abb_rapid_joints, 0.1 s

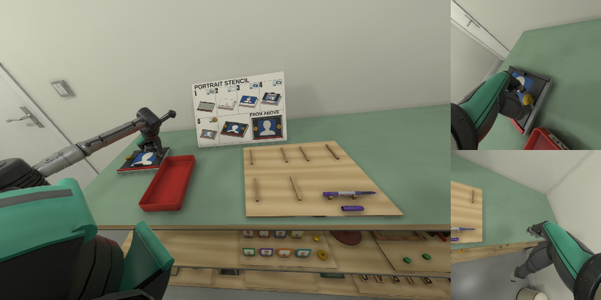R joints 95 52 -49 112 -113 102 -132, 532 -199 242, 0 0 -100, 100 0 0, 96, tips 15 -12 123, 21 106 124, 4 106 125, -13 107 122, -28 104 102. L joints 113 106 -102 97 50 -87 89, 349 690 38, 0 0 -100, 9 -100 0, 10, tips 14 -28 124, 15 -63 125, 6 -44 66, -10 -40 58, -21 -40 52. Torso joints 170. Base. Head 41 26. Camera 167 60 408, 56 59 -58, 64 -76 -14
T_ROB_R: MoveAbsJ [94.6,51.8,-49.2,112.1,-113.5,101.6,-131.8], vmax, fine, tool0;
T_ROB_R: g_MoveTo 96.0;
T_ROB_R: Set_thumb [15.0,-12.0,123.1];
T_ROB_R: Set_index [21.1,105.7,124.2];
T_ROB_R: Set_middle [4.0,106.2,125.3];
T_ROB_R: Set_ring [-12.5,106.7,121.6];
T_ROB_R: Set_little [-28.2,104.4,102.2];
T_ROB_L: MoveAbsJ [113.0,105.7,-102.1,97.5,49.8,-86.9,88.6], vmax, fine, tool0;
T_ROB_L: g_MoveTo 9.8;
T_ROB_L: Set_thumb [14.2,-28.3,124.1];
T_ROB_L: Set_index [15.3,-62.5,125.0];
T_ROB_L: Set_middle [6.3,-43.8,65.8];
T_ROB_L: Set_ring [-9.8,-40.4,57.7];
T_ROB_L: Set_little [-21.2,-40.2,52.2];
Set_torso [170.5];
Set_base [0.0,0.0,0.0];
Set_head [41.0,26.4];

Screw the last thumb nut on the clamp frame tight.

T_ROB_R: Set_thumb [14.9,-11.9,123.1];
T_ROB_L: MoveAbsJ [112.5,107.8,-101.4,98.9,49.9,-83.1,83.0], vmax, fine, tool0;
T_ROB_L: g_MoveTo 0.0;
T_ROB_L: Set_thumb [18.8,-62.2,109.6];
T_ROB_L: Set_index [22.3,-30.5,109.1];
T_ROB_L: Set_middle [6.2,-43.8,64.1];
T_ROB_L: Set_ring [-9.9,-40.5,57.5];
T_ROB_L: Set_little [-20.8,-40.2,52.2];
Set_head [40.9,26.3];
